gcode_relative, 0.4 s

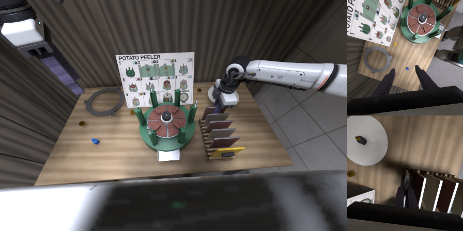R 479 -235 102, 0 0 -100, -100 -2 0, 7. L 450 293 345, 0 0 -100, -86 -51 0, 70. Base. Head -3 56. Camera 141 -4 593, 56 -3 -83, -5 -100 0

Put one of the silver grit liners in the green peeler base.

T1 G91 G1 X-0.1 Y0.8 Z12.1 A0.0 B0.0 C0.0 S0.0
